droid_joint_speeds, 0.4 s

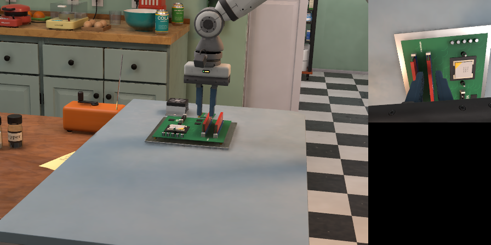R joints -11 31 96 0 53 93, 607 104 75, 0 0 -100, 99 14 0, 20. Torso joints 455. Camera 199 1553 480, 29 -91 -28, -95 -31 3

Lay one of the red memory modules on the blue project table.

[-0.01, 0.03, 0.02, 0.00, -0.05, 0.01, 0.82, 0.000]
